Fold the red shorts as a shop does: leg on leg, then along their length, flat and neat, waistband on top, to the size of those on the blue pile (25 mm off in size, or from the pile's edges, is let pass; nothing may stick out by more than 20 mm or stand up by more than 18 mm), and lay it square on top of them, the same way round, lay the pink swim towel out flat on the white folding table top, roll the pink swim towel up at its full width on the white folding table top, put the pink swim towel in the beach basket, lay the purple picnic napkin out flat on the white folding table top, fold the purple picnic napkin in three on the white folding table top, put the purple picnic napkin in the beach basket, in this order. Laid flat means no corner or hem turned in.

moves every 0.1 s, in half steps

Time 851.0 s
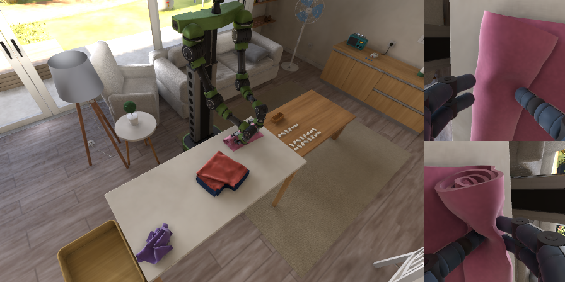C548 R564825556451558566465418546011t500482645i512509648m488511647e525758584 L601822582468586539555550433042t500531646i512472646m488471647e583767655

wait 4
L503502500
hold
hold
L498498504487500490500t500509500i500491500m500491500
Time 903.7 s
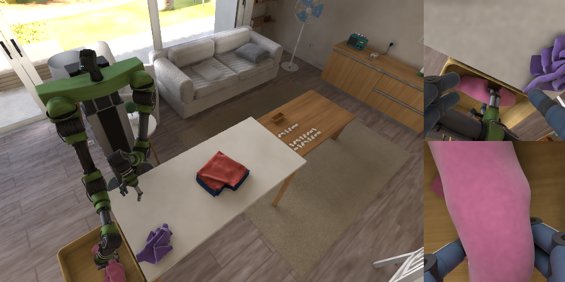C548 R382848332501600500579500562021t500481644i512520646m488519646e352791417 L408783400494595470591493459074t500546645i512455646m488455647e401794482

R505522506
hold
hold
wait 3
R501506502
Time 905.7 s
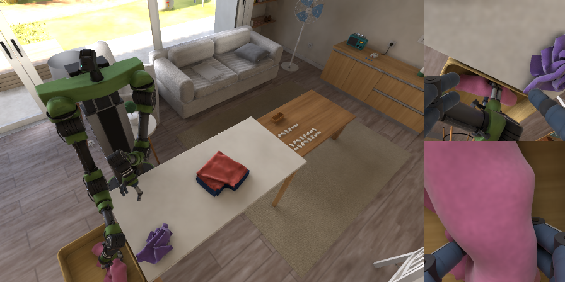C548 R384854334501600500579500562031t500477645i512525646m488525647e354791418 L408783400494595470591493459074t500546645i512455646m488455647e401794482

Rt500484500i500513500m500514500
Rt500485500
Rt500489500m500504500
Rt500492500
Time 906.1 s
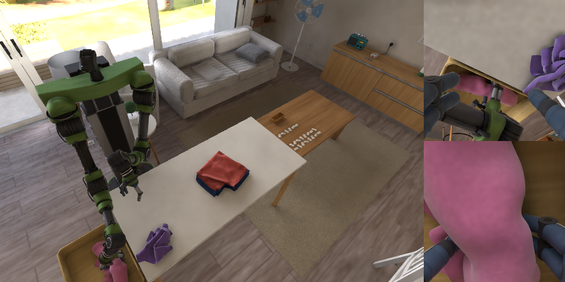C548 R384854334501600500579500562055t500463645i512535646m488535646e354791418 L408783400494595470591493459074t500546645i512455646m488455647e401794482

hold
R497500500i500499500m500499500
Rt500504500i500497500m500497500
Rt500506500
Rm500497500
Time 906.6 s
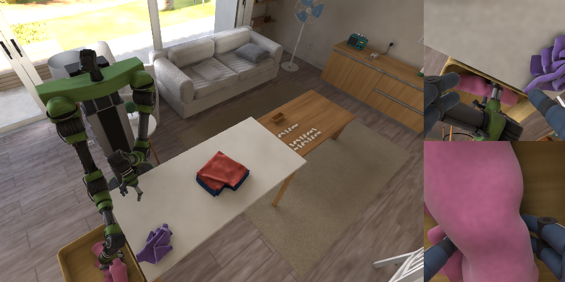C548 R384854334501600500579500562056t500461645i512534646m488534647e353791418 L408783400494595470591493459074t500546645i512455646m488455647e401794482

R499500498t500505500i500497500m500497500
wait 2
Rm500498500
hold
Rm500499500
R500502500
hold
Rt500500501
hold
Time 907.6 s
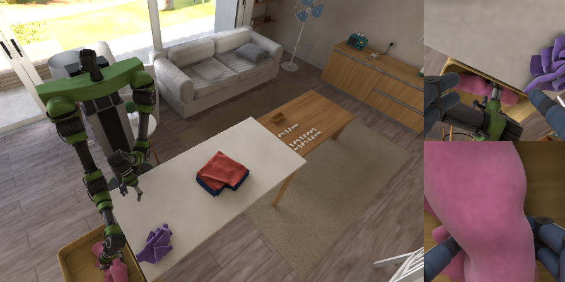C548 R384854334501600500579500562048t500466645i512531646m488531647e354791418 L408783400494595470591493459074t500546645i512455646m488455647e401794482

hold
Rt500499500i500501500m500502500
R499500498t500492501i500509501m500510501
R496496498t500484500i500518500m500518500
R496494498t500482500i500519500m500519500
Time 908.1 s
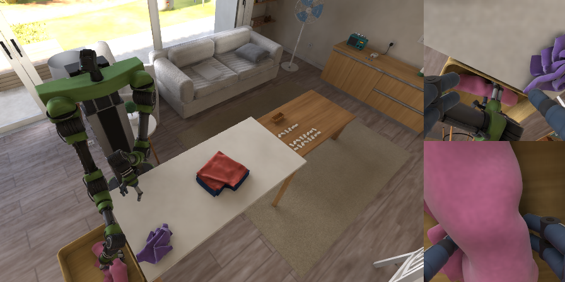C548 R385854334501600500579500562068t500457646i512542647m488542647e354791418 L408783400494595470591493459074t500546645i512455646m488455647e401794482

Rt500484499
Rt500488499
Rt500492499i500503500
hold
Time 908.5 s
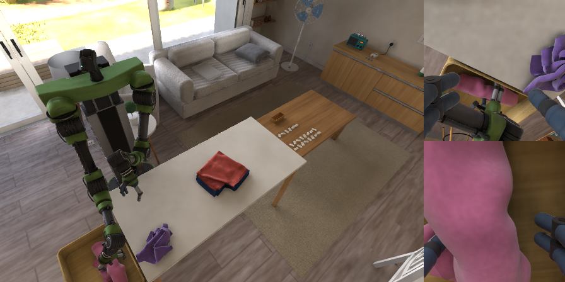C548 R384853333501600500579500562091t500443645i512551647m488551647e353791418 L408783400494595470591493459074t500546645i512455646m488455647e401794482

hold
Rt500500499
Rt500501500
R496500498t500495500i500507500m500507500
R493496495t500496501m500508500
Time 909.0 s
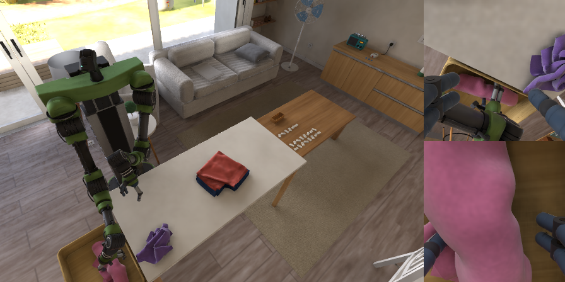C548 R384853333501600500579500562097t500441645i512555647m488554647e353791418 L408783400494595470591493459074t500546645i512455646m488455647e401794482

R488494491t500497501
R486492488
R483490488
R483488488
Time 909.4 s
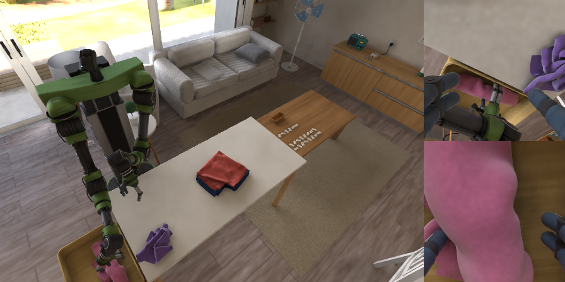C548 R382852332501600500579500562102t500439646i512558647m488559647e353791417 L408783400494595470591493459074t500546645i512455646m488455647e401794482

R484488490
R487486490t500501500
R489484493
R491480495
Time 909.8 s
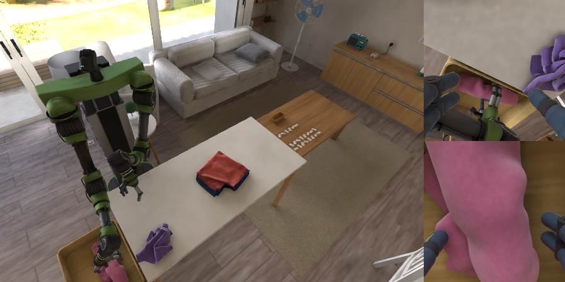C548 R380849330501600500579500562102t500440646i512558647m488559647e352791417 L408783400494595470591493459074t500546645i512455646m488455647e401794482

R491480495
R491480495
R492476493
R495468497
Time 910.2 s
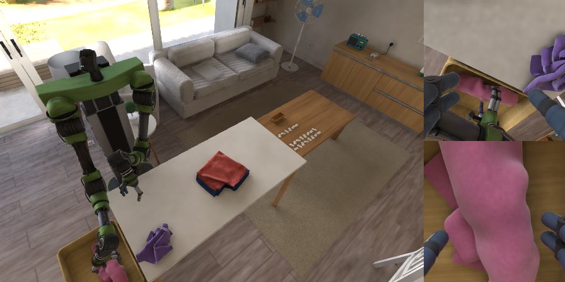C548 R379846329501600500579500562101t500440646i512558647m488559647e352791416 L408783400494595470591493459074t500546645i512455646m488455647e401794482

R496458498
R497450500
R496444501
R496432501
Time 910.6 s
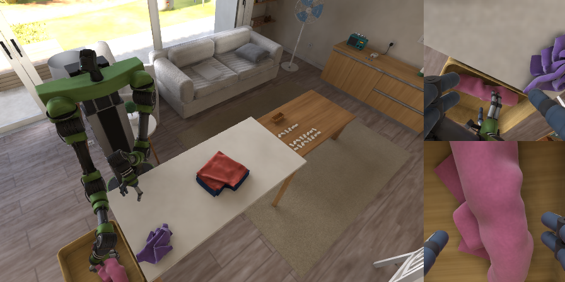C548 R379839329501600500579500562101t500440646i512558647m488559647e352790416 L408783400494595470591493459074t500546645i512455646m488455647e401794482

R494422505
R494412505
R492408506
R495408507
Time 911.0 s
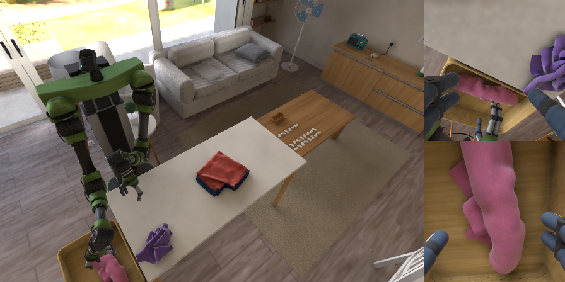C548 R378824330501600499579500562101t500440646i512558647m488559647e352789415 L408783400494595470591493459074t500546645i512455646m488455647e401794482

R495408507
R495408507
R494414505
R494440505
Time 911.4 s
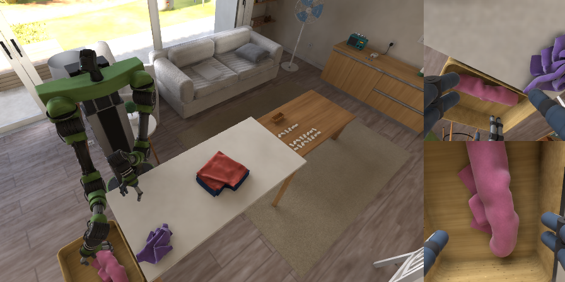C548 R378809331501600499579500562101t500440646i512558647m488559647e353787413 L408783400494595470591493459074t500546645i512455646m488455647e401794482

hold
hold
hold
hold
R514498514500492503500t500504500i500496500m500496500 L527504512503500498500t500499500i500501500
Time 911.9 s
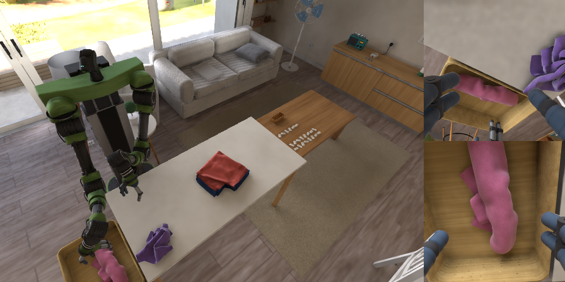C548 R378807331501600500579500562101t500440646i512558647m488559647e354786412 L408783400494595470591493459074t500546645i512455646m488455647e401794482

R529494528501486504500t500511500i500489500m500489500 L560508524506502498500t500496500i500504500m500503500
R545490541499478506500t500511500i500489500m500489500 L586510534509504495500t500498500i500502500m500502500
R549488546499476506500t500511500i500489500m500489500 L594512538509504495500t500496500i500503500m500503500
R550488547501476507500t500511500i500489500m500489500 L595512540509504495500t500501500i500500501m500501500
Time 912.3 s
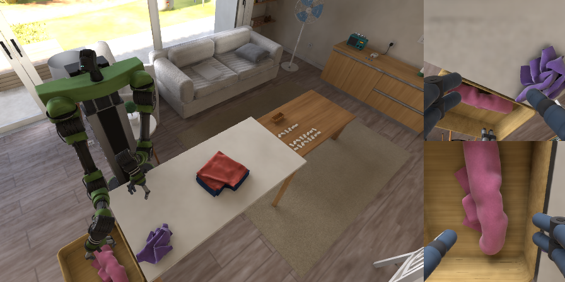C548 R384805337498600499572502569080t500451646i512548647m488548647e356787415 L420784404495596474590493458070t500544645i512457646m488456647e407795484

R550488547501476507500t500501500i500499500m500500499 L594514538509504495500t500501500
R550490547501476507500t500504500i500497500m500497500 L595514540511504494500t500501500
R551492549499474506500t500503500i500497500m500497500 L595514537511504494500
R567498552500472503500m500495500 L588516527511504491500
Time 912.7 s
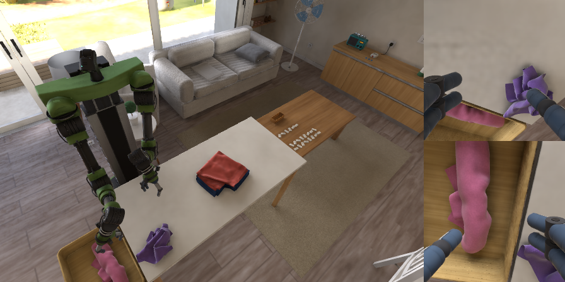C548 R392804344494600499562505578069t500457646i512543647m488544647e360789420 L435787411497598480589493455070t500544645i512457647m488457647e414797487

R582502555497468500500t500504500i500495500m500495500 L581518515510504490500i500500499
R596508557496466498500t500502500i500499500m500499500 L575520507510504487500
R600510559495464497500t500505499i500496499m500497499 L574522503510504487500
R601512560495464497500t500502500i500499500m500499500 L574522503510504487500
